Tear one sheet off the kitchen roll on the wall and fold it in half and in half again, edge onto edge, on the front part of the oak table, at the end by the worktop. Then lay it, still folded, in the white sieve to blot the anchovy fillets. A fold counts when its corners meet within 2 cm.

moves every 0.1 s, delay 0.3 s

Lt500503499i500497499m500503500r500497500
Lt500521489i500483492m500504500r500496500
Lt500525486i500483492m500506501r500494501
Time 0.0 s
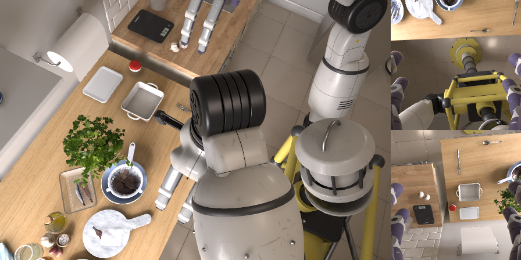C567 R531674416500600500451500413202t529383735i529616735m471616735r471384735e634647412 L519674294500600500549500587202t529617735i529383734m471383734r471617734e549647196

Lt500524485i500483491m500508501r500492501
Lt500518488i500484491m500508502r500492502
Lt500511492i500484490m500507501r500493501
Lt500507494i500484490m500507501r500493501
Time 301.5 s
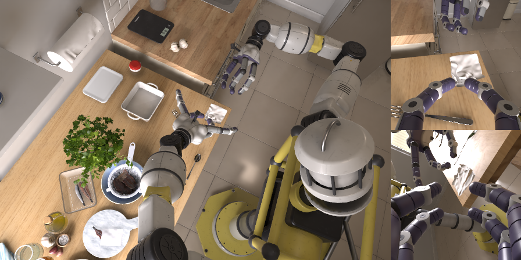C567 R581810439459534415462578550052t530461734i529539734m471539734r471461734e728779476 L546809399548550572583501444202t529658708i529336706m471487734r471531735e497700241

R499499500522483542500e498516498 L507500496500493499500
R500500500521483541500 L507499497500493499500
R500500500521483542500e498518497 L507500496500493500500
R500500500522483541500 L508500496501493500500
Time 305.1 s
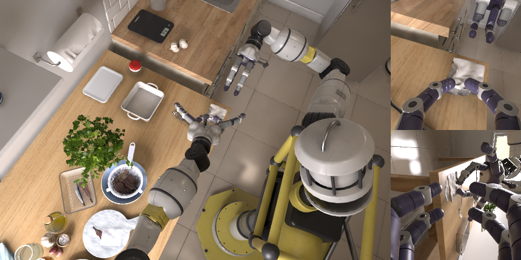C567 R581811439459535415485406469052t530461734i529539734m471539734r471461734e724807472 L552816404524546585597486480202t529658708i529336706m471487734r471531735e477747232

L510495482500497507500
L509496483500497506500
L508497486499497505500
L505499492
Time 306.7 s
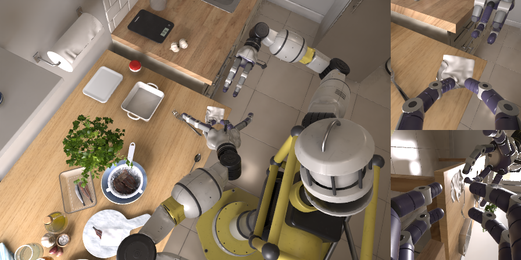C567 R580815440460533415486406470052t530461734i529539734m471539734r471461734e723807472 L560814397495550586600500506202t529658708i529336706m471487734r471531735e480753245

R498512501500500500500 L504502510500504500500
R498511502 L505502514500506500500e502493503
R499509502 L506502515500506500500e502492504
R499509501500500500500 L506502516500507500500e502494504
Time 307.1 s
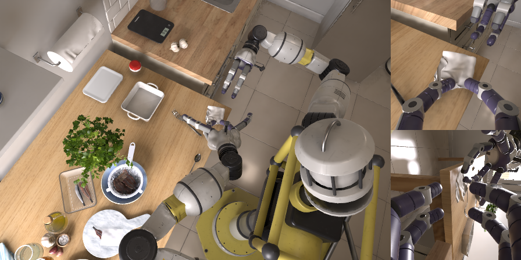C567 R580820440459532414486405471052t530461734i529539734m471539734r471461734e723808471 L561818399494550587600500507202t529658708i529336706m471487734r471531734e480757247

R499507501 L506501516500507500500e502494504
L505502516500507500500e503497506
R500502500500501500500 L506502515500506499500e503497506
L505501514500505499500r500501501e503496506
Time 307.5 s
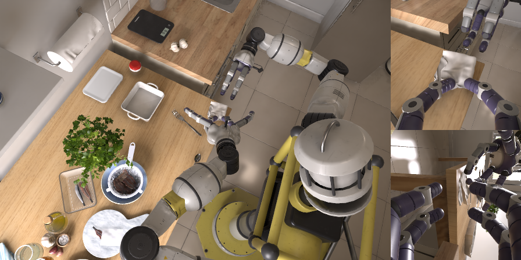C567 R579824441460531414486405472052t530461734i529539734m471539734r471461734e723809471 L564819404500550587600500500202t529658708i529336706m471488734r471531734e482754249

L504502511500505500500
L502501506
hold
hold
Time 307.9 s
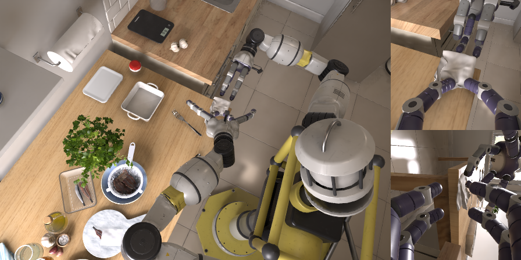C567 R579826441459531414486405472052t530461734i529539734m471539734r471461734e723809471 L566819411509550586599500489202t529658708i529336706m471488734r471530734e483751252

hold
R497500495 L500502502
R495500489 L501502503
R493500485
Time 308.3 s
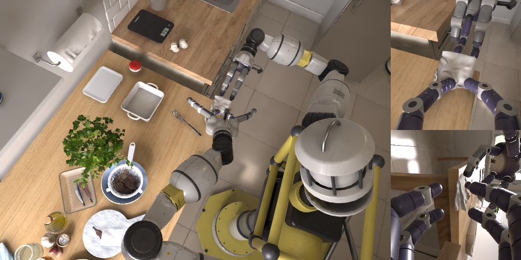C567 R579826441459531414486405472052t530461734i529539734m471539734r471461734e723809471 L567819413511550586599501487202t529658708i529336706m471488734r471531734e483750253

R493500484e499503500 L501502502r500501500
R493500483e498503500 L501502503
R493500483e499502500 L502502503
R493499485e499501500
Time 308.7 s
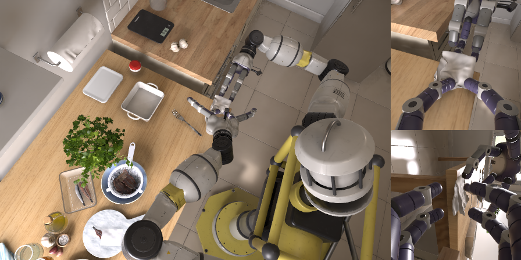C567 R577826437459531414486405472052t530461734i529539734m471539734r471461734e723809471 L567819413511550586599500487202t529658708i529336706m471488734r471530734e484750253

R495499488
R497499494
hold
hold
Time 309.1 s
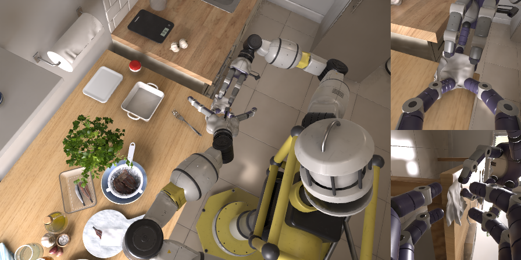C567 R575826430459531414486405472052t530461734i529539734m471539734r471461734e722809472 L568819414511550586599500487202t529658708i529336706m471488734r471531734e484750254

R501501501t500504500i500495500m500495500r500504500
hold
R500501501t500504500i500495500m500495500r500504500
Rt500504500i500495500m500495500r500504500
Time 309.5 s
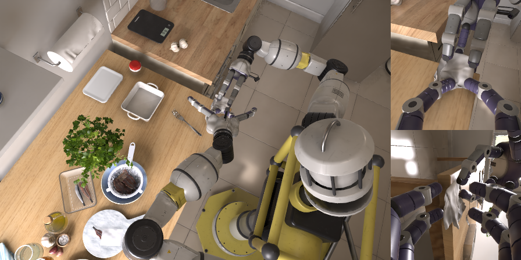C567 R573826428459531414486405472052t530461734i529539734m471539734r471461734e722809472 L568819414511550586599501487202t529658708i529336706m471488734r471531734e484751254

R500501501i500495500m500495500r500504500
R501501501t500504500i500495500m500495500r500504500
R501501501t500504500i500495500m500495500r500504500
Ri500495500m500495500r500504500
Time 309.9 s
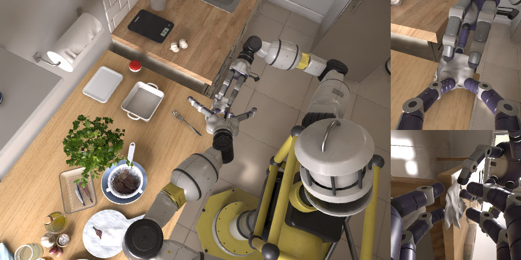C567 R574826428459531414486405472040t530467734i529533734m471533734r471466734e722809472 L568819414511550586599501487202t529658708i529336706m471488734r471531734e484751254

R500501501t500504500i500495500m500495500r500504500
R500501502i500495500m500495500r500504500
Rt500504500i500495500m500495500r500504500
R501501501t500504500i500495500m500495500r500504500
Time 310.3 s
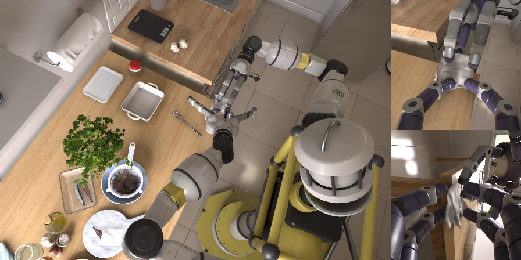C567 R574826429459531414486405472029t530472734i529526734m471526734r471471734e722809471 L568819414511550586599501487202t529658708i529336706m471488734r471531734e484751254

Ri500495500m500495500r500504500
R500501501t500503500i500495500m500495500r500504500
R500501501t500503500i500495500m500495500r500504500
R500501501t500503500i500495500m500495500r500504500
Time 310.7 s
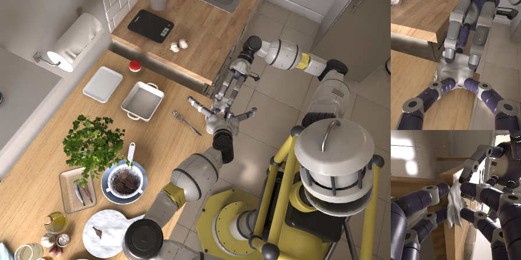C567 R574827429459531414486405472019t530476734i529521734m471521734r471475734e722809471 L568819414511550586599501487202t529658708i529336706m471488734r471531734e484751254

R501502501t500503501i500495500m500495500r500504500
R501502501t500504501i500495500m500495500r500504500
R500502501t500504500i500495500m500495500r500504500
R500502501t500506500i500495500m500495500r500504500
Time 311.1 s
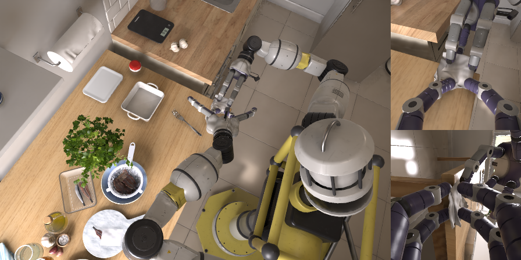C567 R574827429459531414486405472008t530481734i529514735m471514735r471481734e723809471 L568819414511550586599501487202t529658708i529336706m471487734r471531734e484751254

Ri500494499m500494499r500505500
Rt500507499i500497499r500506500
Rt500502498m500497498r500507499
Rt500506497i500492497m500492497r500506497
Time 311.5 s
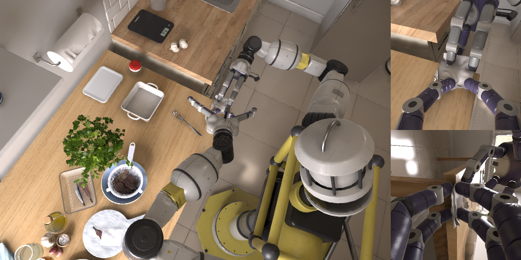C567 R574828430459531414487405472001t530484735i529511736m471510736r471484735e723810471 L568819414511550586599501487202t529658708i529336706m471488734r471531734e484751254

Rt500509496i500487495m500487494r500510495
Rt500513495i500482493m500481492r500515493
Rt500514495i500482492m500481492r500516493
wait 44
L500496500
L500489500
L499481497
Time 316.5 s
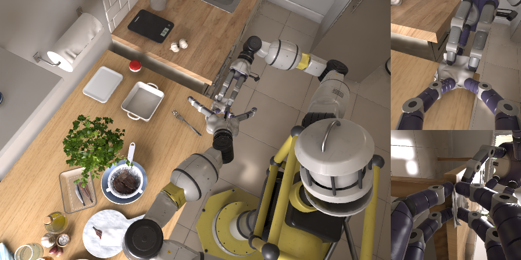C567 R574828430459531414487405472000t530485736i529511736m471510736r471485735e723810471 L568819414511550586599501487202t529658708i529336706m471487734r471531734e484751254

L498477494e500476492
L497478494e500475491
L497484496
L498492498
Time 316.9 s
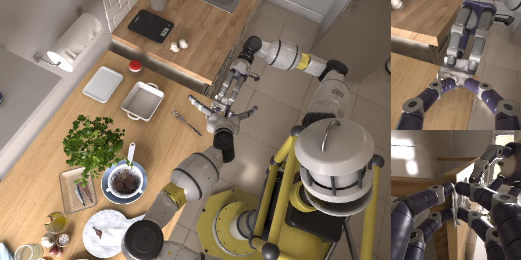C567 R574828430459531414487405472000t530485736i529511736m471510736r471485735e723810471 L567813413511550586599500487202t529658708i529336706m471487734r471531734e484747253

L499497499
hold
hold
hold
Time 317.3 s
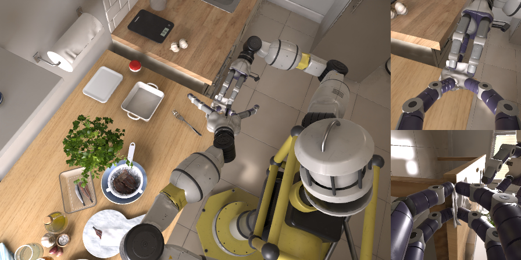C567 R574828430459531414487405472000t530485736i529511736m471510736r471485735e723810471 L566807412511550586599500487202t529658708i529336706m471487734r471531734e484740250

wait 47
L500499499
L497493495
L494485489
L490476482
L487468476e497465468
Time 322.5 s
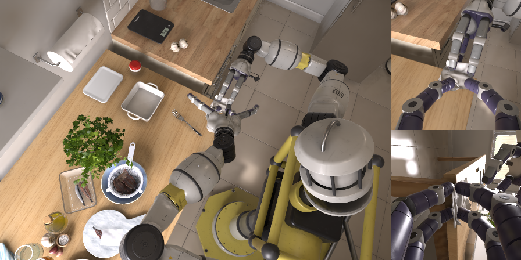C567 R574828430459531414486405472000t530485736i529511736m471510736r471485735e723810471 L566807411511550586599500487202t529658708i529336706m471487734r471531734e484739250

L484465471499501500500e499455460
R500498500 L480464468498502500500e502450453
R500491500 L475467466497504500500e507446447
R500484500 L472471467497505500500e513443445
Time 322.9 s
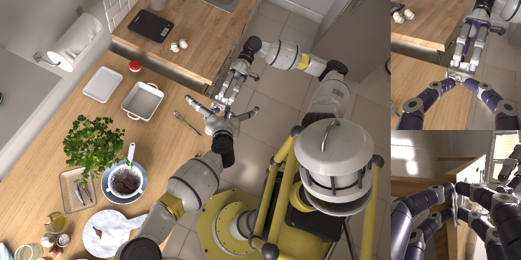C567 R574828430459531414487405472000t530485736i529511736m471510736r471485735e723810471 L562795403511549586599501487202t529658708i529336706m471487734r471531734e483731241

R500479500 L474474470497505500500e513454450
R499478499 L476477473497505501500e515459457
R496479496500500500500 L477479475497505501500e515466461
R494479491501501499500 L477478476497504501500e502492462
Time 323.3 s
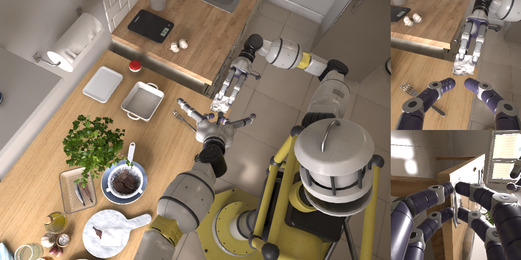C567 R575823430458531415486405472000t530485736i529511736m471510736r471485735e723809471 L552782388515551584598501482202t529658708i529336706m471487734r471531734e485711218

R491480487502502499500e500480508 L478480475497504500500
R487479483502502499500e499475510 L475480473497504500500
R485476480502503499500e497476510 L473476469497505501500
R484473478503504499500e497473510 L471473466497506501500
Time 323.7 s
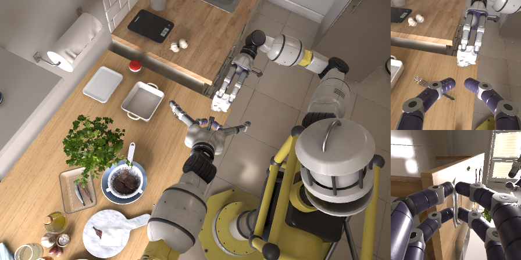C567 R573814428457533416485406471000t530485736i529511736m471510736r471485735e722807473 L543773376520554582597501475202t529658708i529336706m471487734r471531734e488702200

R484474477503504498500 L470474465497506500500
R486478480502503499500 L470474466497506499500
R490484486501503500500 L470474468497506500500
R494490491500502500500 L471475469497506500500e499516479
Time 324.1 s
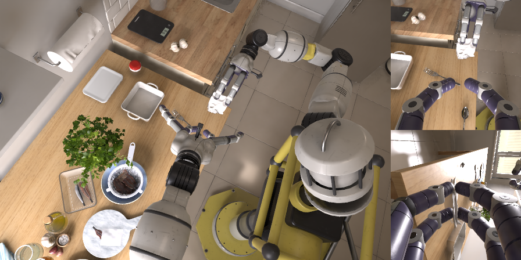C567 R566804418455539420481408467000t530485736i529511736m471510736r471485735e721794478 L532763361525557578595502468202t529658708i529336706m471487734r471531734e484715183

L474477471497506500500e501509483
L479482477497504500500
L485486484498503500500
L491492491
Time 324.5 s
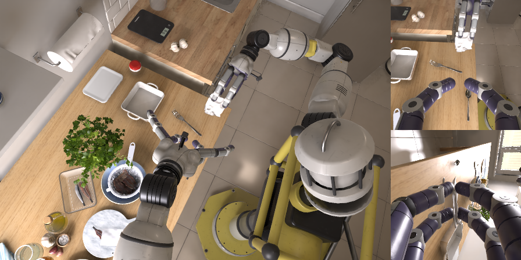C567 R562798413453542422478409464000t530485736i529511736m471510736r471485735e717788481 L520752346531560574592501461202t529658708i529336706m471487734r471531734e482725170

hold
hold
L500500501499500500500
hold
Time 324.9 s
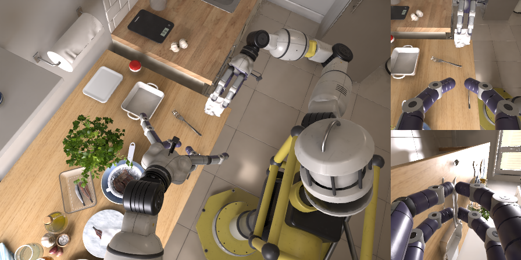C567 R562798413452541422479409465000t530485736i529511736m471510736r471485735e718789481 L514747339534561572590501457202t529658708i529336706m471487734r471531734e483727166

hold
hold
hold
hold
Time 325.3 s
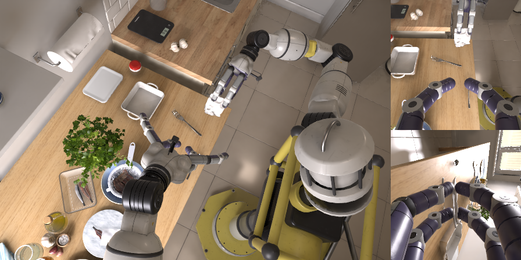C567 R562798413452541422479409465000t530485736i529511736m471510736r471485735e718789481 L514747340534562571590500457202t529658708i529336706m471487734r471531734e483727166

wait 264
Re501493501
Re503488501
Re503487501
Re501488501
Re501489501
Re501490501
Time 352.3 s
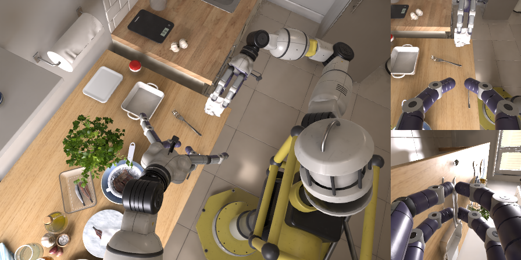C567 R562798413452541422479409465000t530485736i529511736m471510736r471485735e718786481 L514747340534562571590500457202t529658708i529336706m471487734r471531734e483727166

Re503492500
Re503491500
hold
Re501490501
